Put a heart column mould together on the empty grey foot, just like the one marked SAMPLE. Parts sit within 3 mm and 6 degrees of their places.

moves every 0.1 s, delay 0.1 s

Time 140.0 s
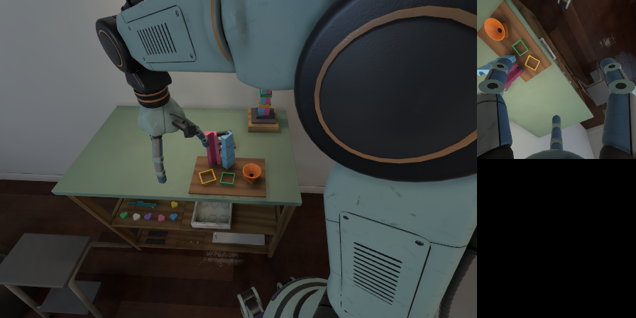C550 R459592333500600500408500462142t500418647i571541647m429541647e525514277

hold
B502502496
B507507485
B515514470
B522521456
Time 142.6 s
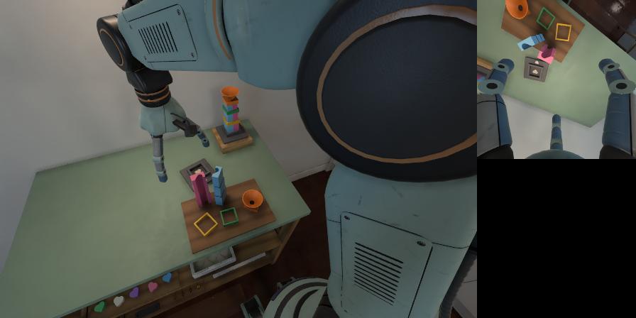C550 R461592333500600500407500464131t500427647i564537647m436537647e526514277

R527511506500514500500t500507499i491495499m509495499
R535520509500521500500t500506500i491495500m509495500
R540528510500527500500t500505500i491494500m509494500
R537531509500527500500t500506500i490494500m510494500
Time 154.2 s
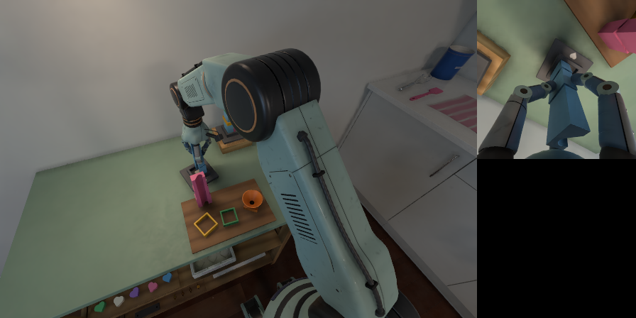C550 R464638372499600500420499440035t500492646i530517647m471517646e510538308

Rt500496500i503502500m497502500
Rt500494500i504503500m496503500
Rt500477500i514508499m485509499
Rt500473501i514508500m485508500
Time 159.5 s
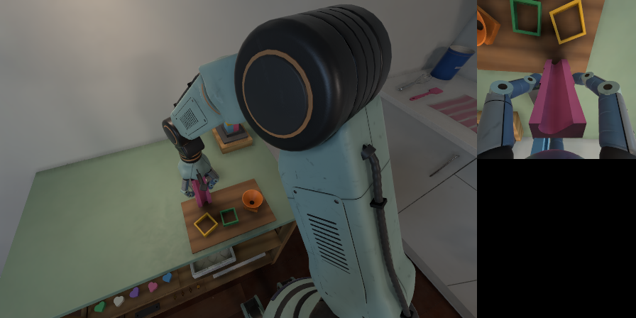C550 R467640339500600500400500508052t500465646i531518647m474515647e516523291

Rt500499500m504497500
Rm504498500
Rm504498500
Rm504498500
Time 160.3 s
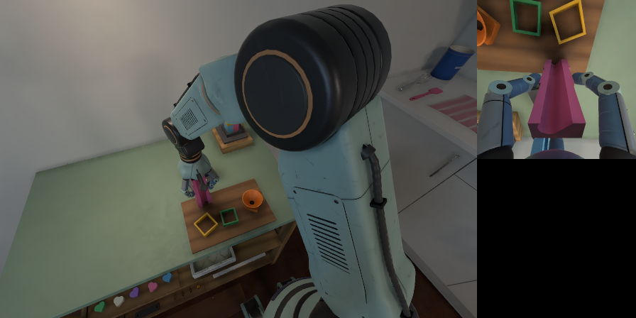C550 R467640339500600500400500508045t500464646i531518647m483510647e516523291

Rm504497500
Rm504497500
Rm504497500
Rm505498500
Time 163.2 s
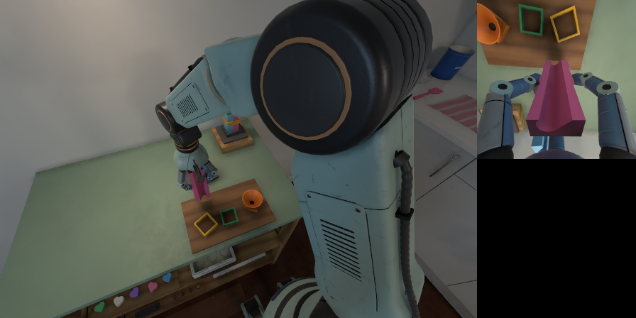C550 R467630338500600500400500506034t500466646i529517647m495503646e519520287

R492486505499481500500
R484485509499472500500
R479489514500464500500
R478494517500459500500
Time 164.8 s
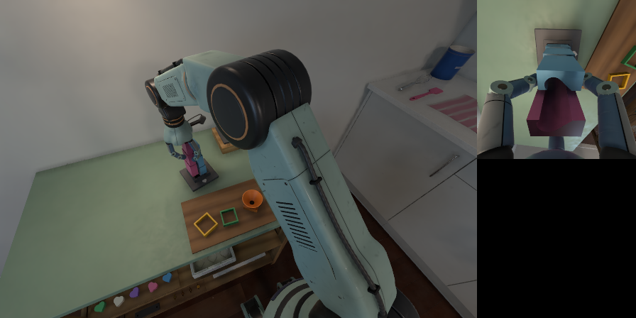C550 R454631365500600500514500401034t500466646i529517647m495503646e506536304

hold
R500500499
hold
Ri494494497
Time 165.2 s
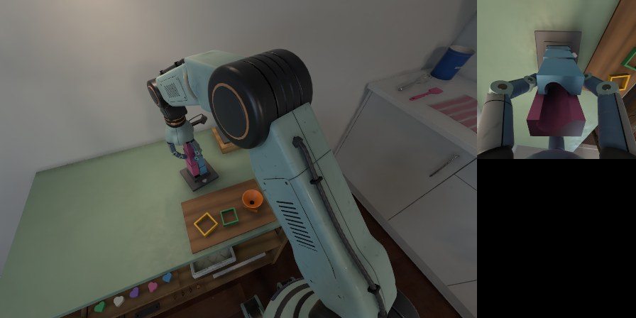C550 R454632365500600500513500401034t500466646i529517647m495503646e507536304

hold
hold
R502501500501500499500
R503503500502500498500
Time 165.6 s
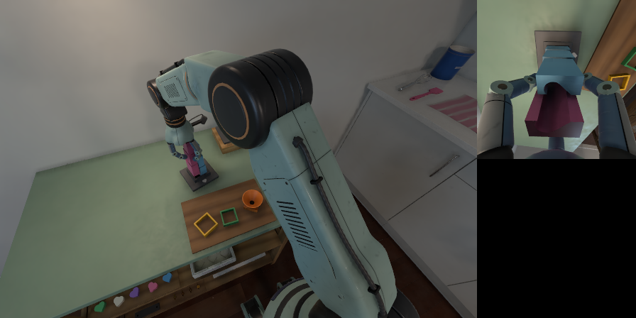C550 R454632365500600500513500401033t500465646i529517646m495503646e507536304

R502504499
R501506499
R501509500500500499500
R501511500
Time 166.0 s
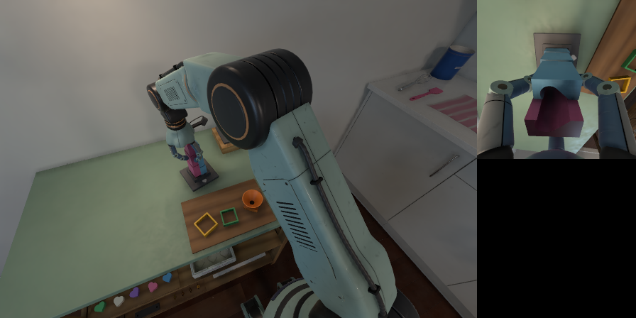C550 R455634365502600502513501401033t500465646i529517646m495503646e506537304

R500509500
R500506500
hold
R500501500
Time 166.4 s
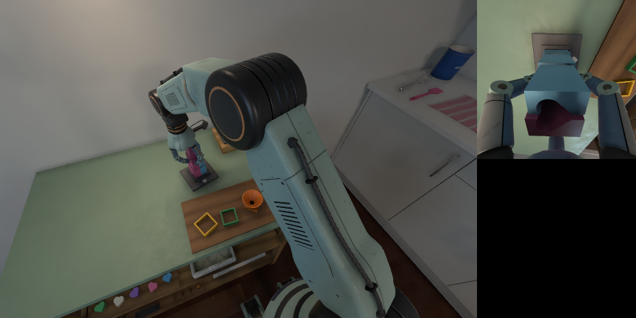C550 R455638365502600502513501401033t500465646i529517646m495502646e505538305

hold
hold
R500500500
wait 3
Rt500503499i497497499m502499499
Rt500501500i499500500m501500500
Rt500498500i502501500m498501500
Rt500496500i504502500m496502500
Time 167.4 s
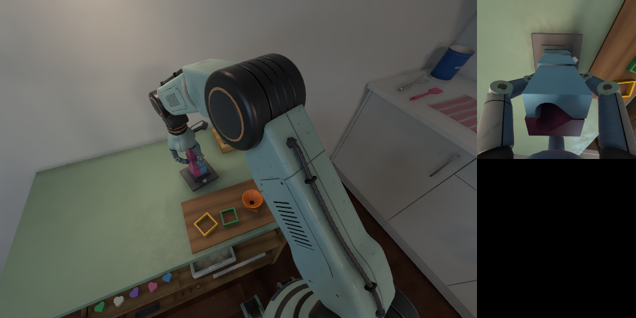C550 R455638365502600502513501401035t500465647i529518647m494503646e505538305

Rt500489500i509505500m485509500
Rt500487500i513507500m472517501
Rt500493500i508504500m473516501
Rt500501500i501500500
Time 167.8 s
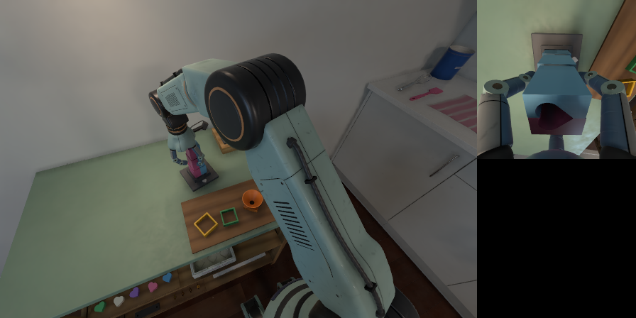C550 R455638365502600502513501401063t500453647i539523647m477513647e505538305

Rt500504500i497498500
Rm496502500
R500497500
R500492500t500501500
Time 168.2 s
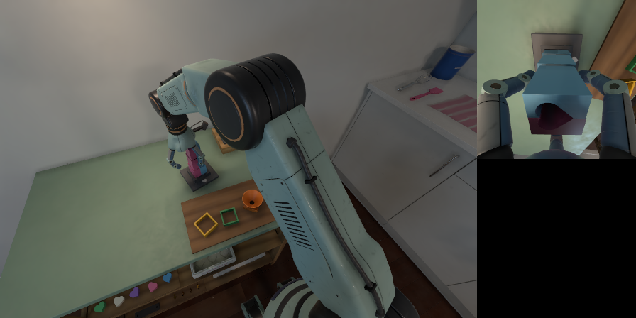C550 R455638365502600502513501401071t500456647i538522647m464521647e505538305

R501481500
R501468500
R501459500t500495500i504502500m495503500
R500455500
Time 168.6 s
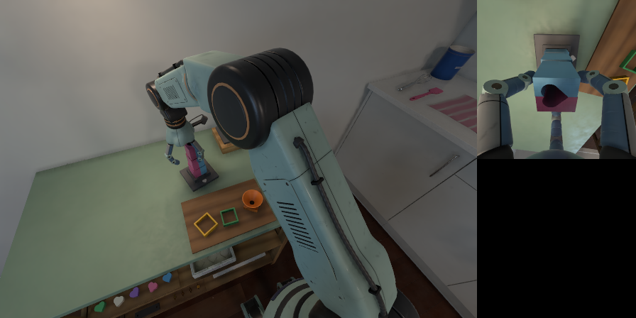C550 R455627365502600502513502401070t500457647i538522647m463521647e508534302

R500460498500502500500
R501468493500505500500
R504481483499509500500
R508495471499511500500
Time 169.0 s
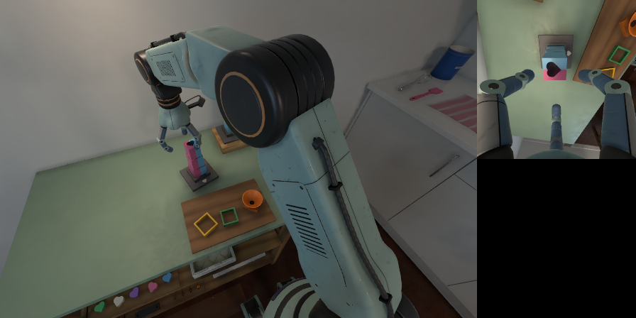C550 R455612363502600502508502400080t500452647i541524647m458524647e511529297

R512508462500515500500
R514520457500520500500
R515529455499524501500
R515533455499526501500
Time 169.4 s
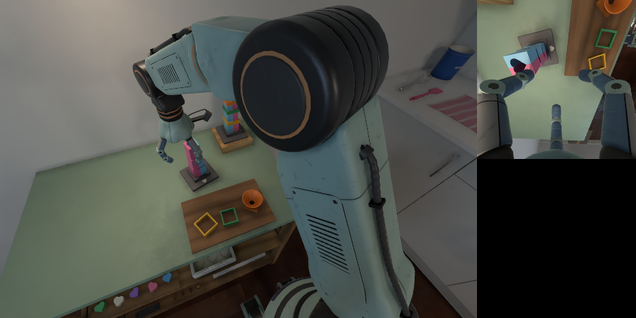C550 R461617346502600501482502402080t500452647i541524647m458524647e517521288

R516538455499527501500
R517542456499526501500
R516542461499523500500
R514540465499520500500
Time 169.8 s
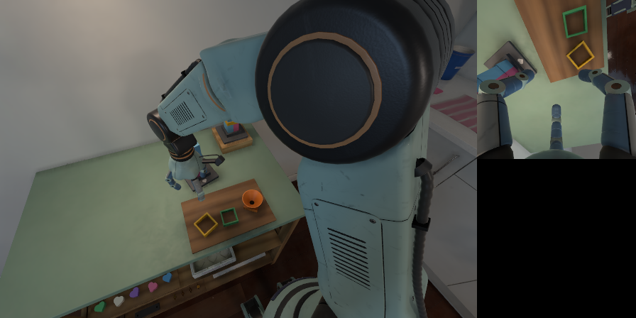C550 R468634327501600500446500416080t500452647i541524647m458524647e519518283

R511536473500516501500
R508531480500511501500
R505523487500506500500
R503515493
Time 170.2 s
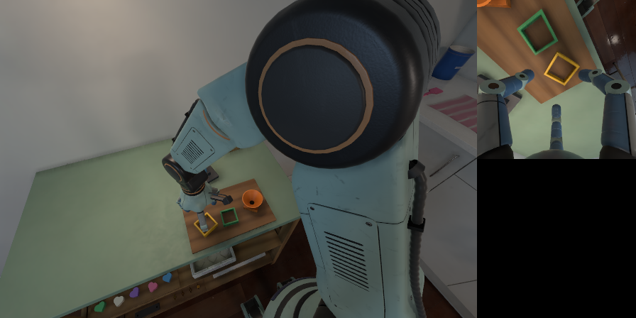C550 R472649316500600500430500429080t500452647i541524647m458524647e516519284

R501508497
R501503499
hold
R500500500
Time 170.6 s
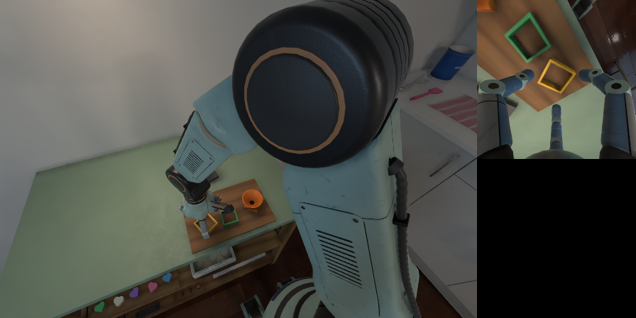C550 R472652315500600500429500430080t500452647i541524647m458524647e515520284

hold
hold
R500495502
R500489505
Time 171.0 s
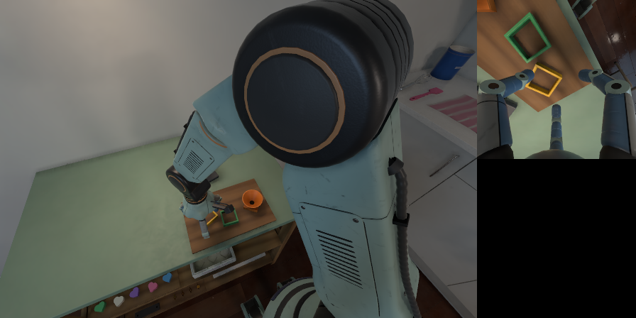C550 R472652315500600500429500429080t500452647i541524647m458524647e516520284

R500486511
R500488516
R499499516
R498511512
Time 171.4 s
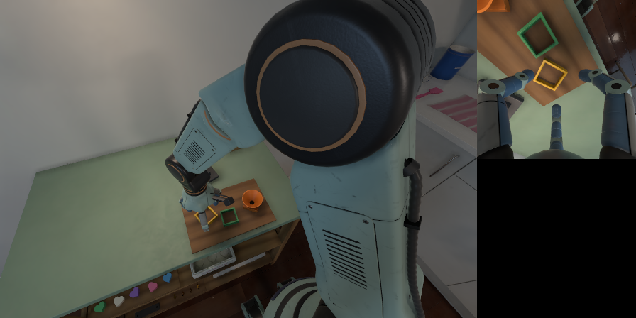C550 R472647320500600500429500429080t500452647i541524647m458524647e517519285

R499514507
R500511503
R501505500
R501502499
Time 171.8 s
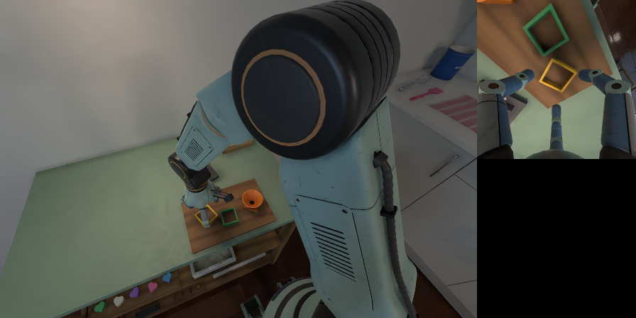C550 R472652322500600500429500430080t500452647i541524647m458524647e515522288

hold
hold
hold
R500504500
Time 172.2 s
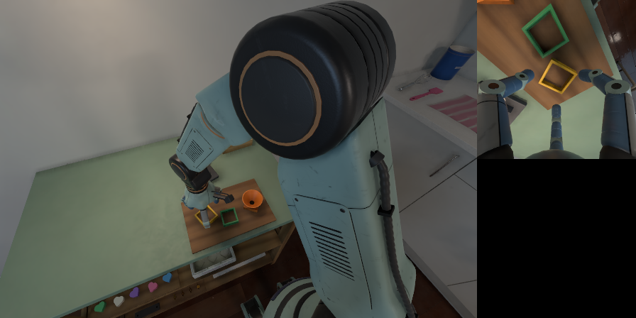C550 R472652322500600500429500430080t500452647i541524647m458524647e515522288

R500510500
R500516500
R500519501
R501515501
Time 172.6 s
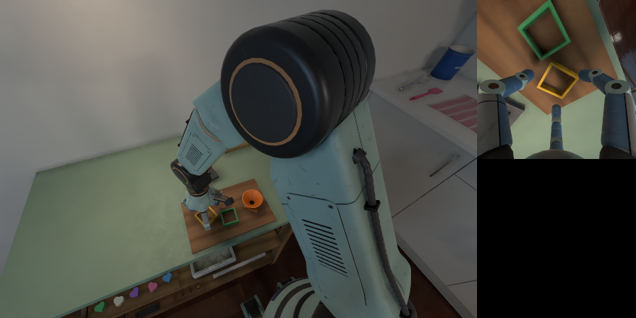C550 R472658322500600500429500429080t500452647i541524647m458524647e511525291

R501509500
R501504499
hold
hold
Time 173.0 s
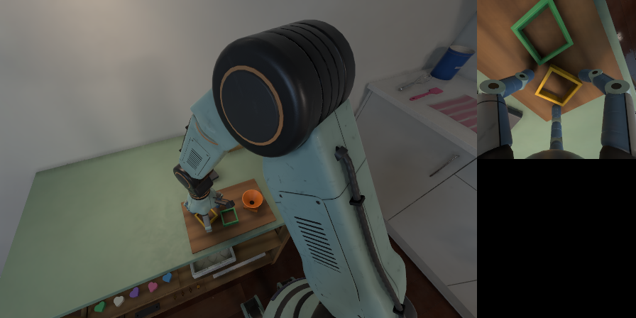C550 R473661322500600500429500429080t500452647i541524647m458524647e510526292

Rt500506500i495497500m505497500
Rt500512500i490494500m510494500
Rt500512500i490494500m511494500
Rt500502500i498499500m502499500
Rt500501499i495498498m505498498
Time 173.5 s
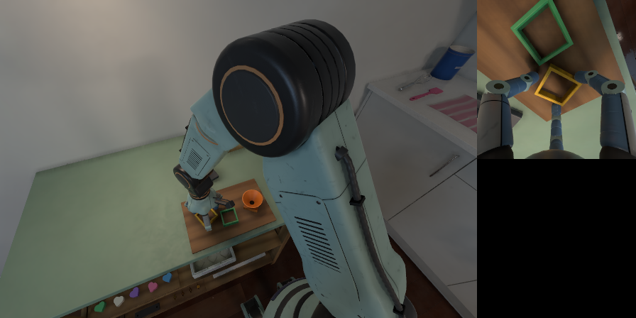C550 R473661322500600500429500429063t500463647i536519647m464519647e510526292

Rt500501499i493498498m507497498
Rt500506499i490496498m510496498
hold
hold
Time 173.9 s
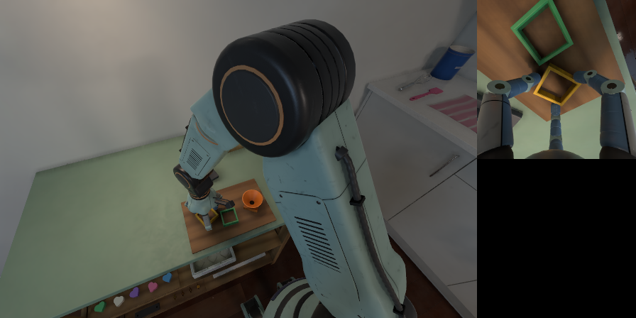C550 R473661322500600500429500429061t500464646i535518646m465518646e510526292

R500498500
R500494500t500502499
R500488500
R499484500
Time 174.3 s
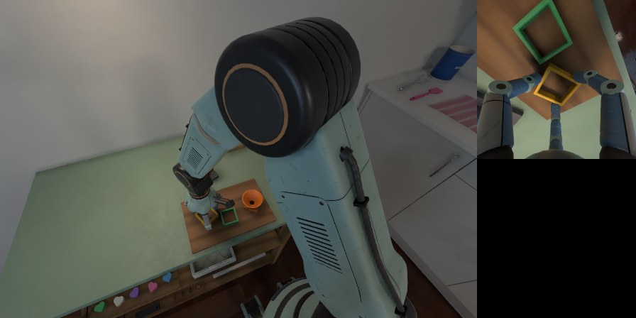C550 R473658322500600500429500430061t500464646i535518646m465518647e512524290

R499483500
R500483501
R500488501
R500493500
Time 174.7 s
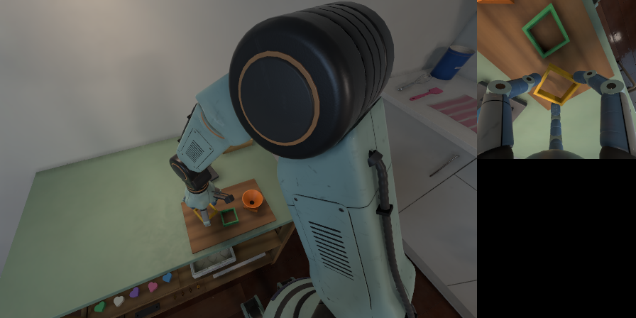C550 R472651323500600500429500430061t500464646i535518646m465518647e515521287

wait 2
R500500500
hold
R500499500
R499494500
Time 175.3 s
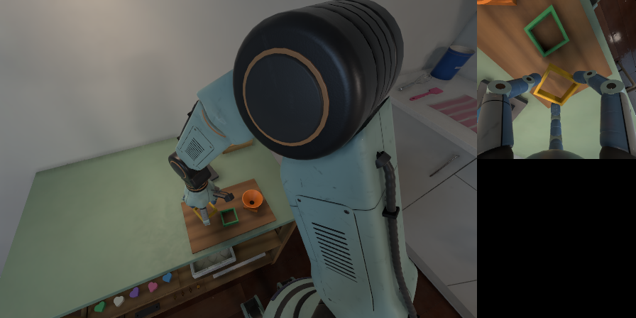C550 R472650322500600500429500429061t500464646i535518646m465518647e515521287

R499486500
R499474502499501500500
R499464507
R497457516500502500500
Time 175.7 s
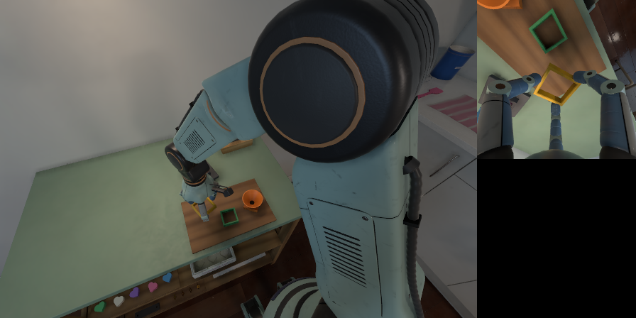C550 R472640324500600500428500430061t500464646i535518646m465518647e520518283

R493454526500503500500i491498499
R490456536500504500500
R488460544500504500500i491498498
R487466549500505499500
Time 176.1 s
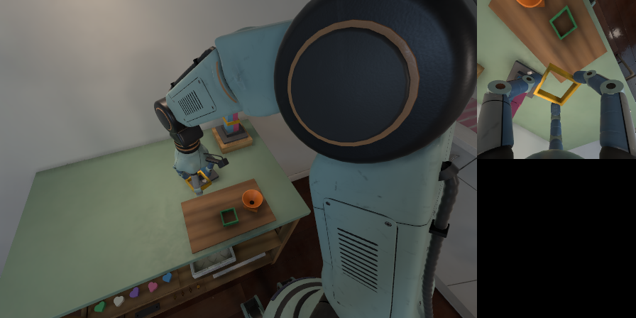C550 R468620338500600500425499434061t500464646i535518647m465518647e522517284

R486473550500505499500
R486480550500504500500
R486487549500503500500
R488498542501502500500
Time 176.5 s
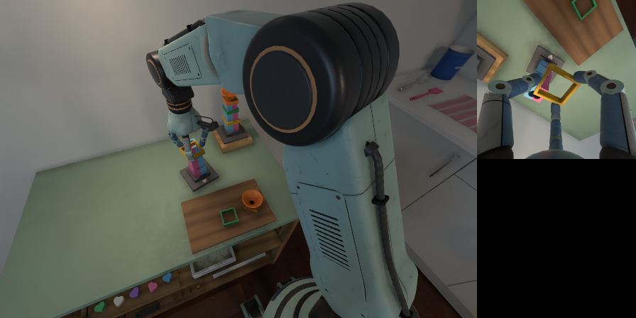C550 R462611359500600499421500439061t500464646i535518646m465518647e515526296

R490507532t500502500m509498498
R494510518501501500500
R497509507
R499505502
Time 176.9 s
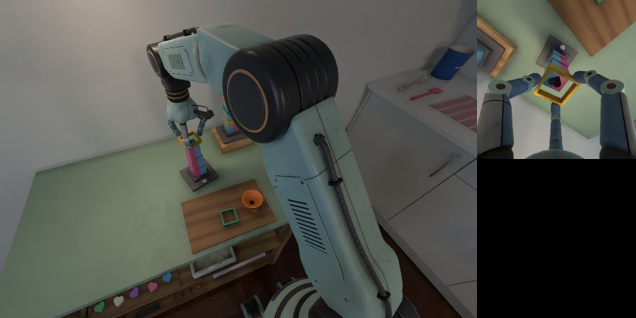C550 R459614368501600500420500440061t500464646i535518646m465518646e511532302

R500502500
hold
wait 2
R500503499501500500500
R500506499i490498498
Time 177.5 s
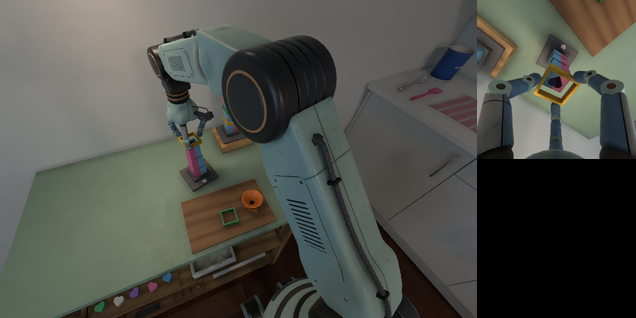C550 R459614369500600500420500440061t500464646i535518646m465518646e511532302

R501511500501500499500
R502517500
R501522500
R500524500
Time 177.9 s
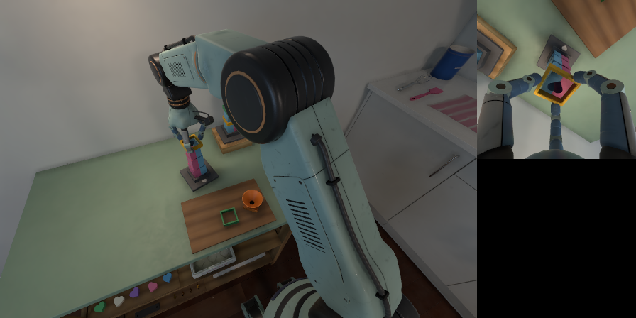C550 R460620368501600501420502440061t500464646i535519646m465518646e510533303

R500520500
R500516501
R501513500
R500510500
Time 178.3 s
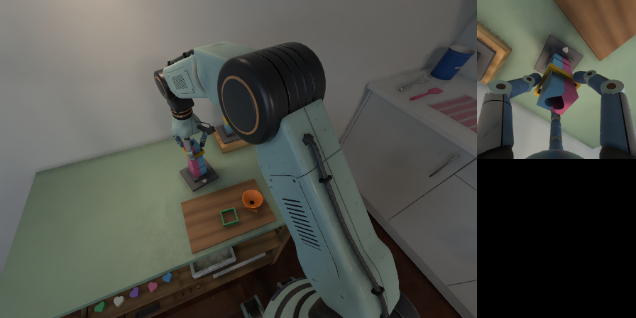C550 R460629369501600501420502440061t500464646i535519646m465518646e509535305

R500509500
R500511500
R500517500
R500521499
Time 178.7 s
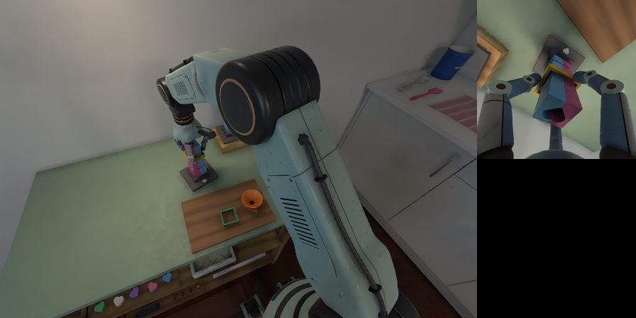C550 R460633369501600501420502440061t500464646i535519646m464518646e508537306

R500522499
R500519499
R500513500
R500507500
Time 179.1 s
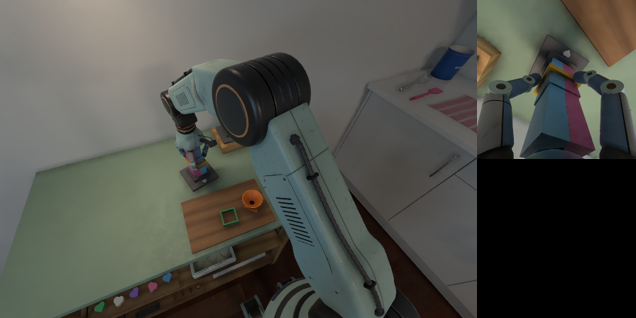C550 R460642368501600501420502440061t500464646i534519646m464518646e507539308

R501503500
hold
R500501500
hold
Rm510499499
hold
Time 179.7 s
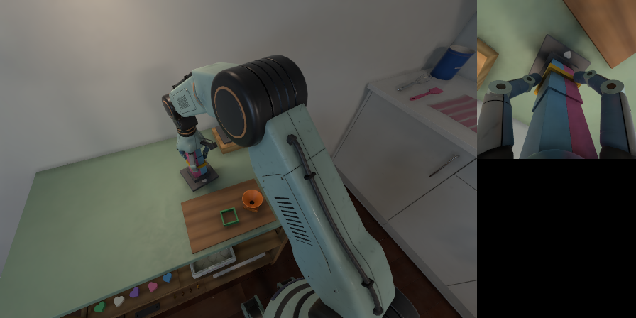C550 R460643368501600501420502440061t500464646i535519646m464519646e507540308

hold
Rt500501500i495499499m505499499
Rt500499500i499500500m500499500
Rt500498500i502501500m498501500
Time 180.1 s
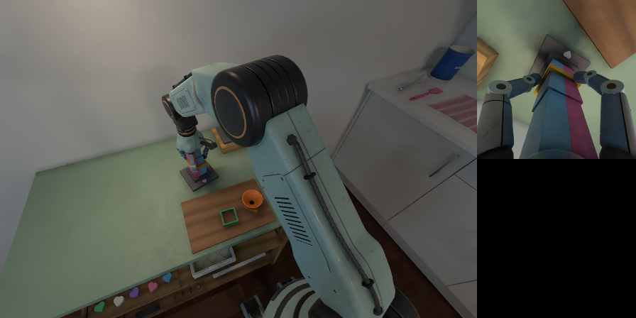C550 R460643368501600501420502440062t500464646i535519646m464519647e507540308

Rt500495500i504502500m496502500
Rt500490500i508505500m493505499
Rt500490500m494505499
Ri503503500m498503500
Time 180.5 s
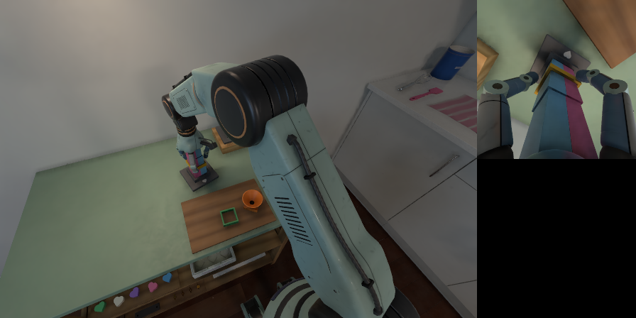C550 R460643368501600501420502440077t500455646i541523646m458523646e507540308

hold
R500497500
R500491500
R500478500
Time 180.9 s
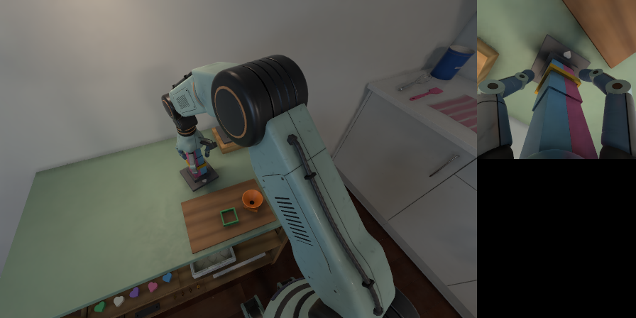C550 R460641368501600501420502440080t500452646i542524646m458524647e507539307

R500463500
R499453500
R499448499
R500453497499498500500t500502500i497499500m503499500
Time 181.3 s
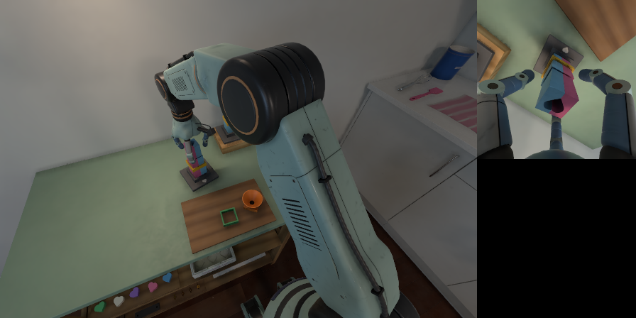C550 R460623368501600502420502440080t500452646i542524646m458524647e510533303

R502461494499494500500t500506500i492496499m508496499
R507475488500490500500t500502500i498499500m502499500
R514491480500487500500t500506500i494496499m506496499
R522506471499481500500t500499501i502501501m498501501
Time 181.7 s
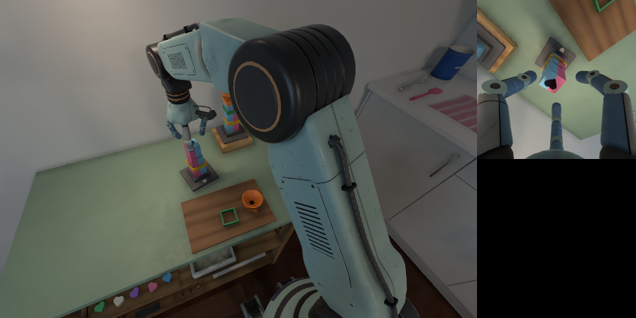C550 R463611363501600501429501430071t500456646i537522646m463521646e515526297

R529517463499474500500m498501500
R531526458500469500500t500497500
R530531455500466500500
R530536455499465499500
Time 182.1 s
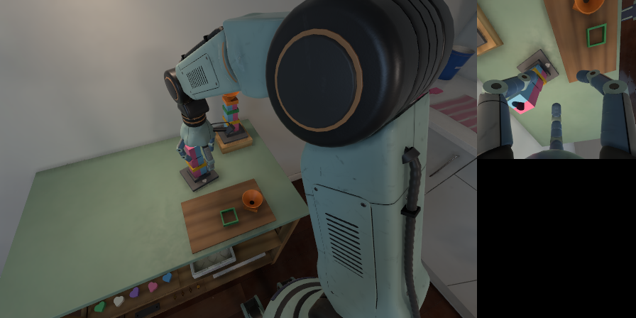C550 R476622345500600501467501406074t500455647i539522647m461522646e524517285

R530539458499466499500
R528541461499468500500
R525540464499471500500
R519536471499478499500
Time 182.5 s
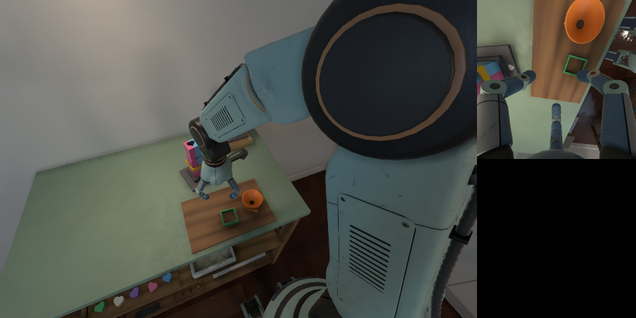C550 R487639328500600500514501401074t500455646i539522647m461522646e528515281

R514533478499485499500
R509526486500492500500
R505518494500497500500
R502510499
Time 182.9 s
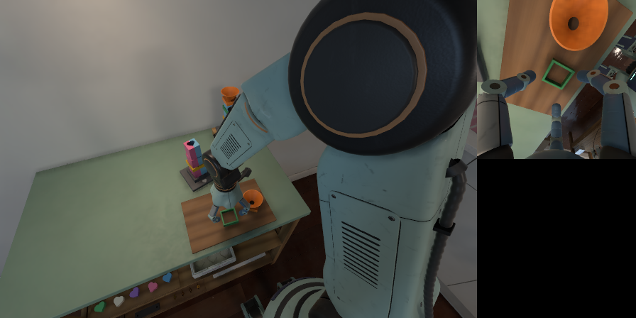C550 R492651321500600500529500404074t500455646i539522647m461522646e525517284

R501505500500500500500
hold
R500500500
hold
hold
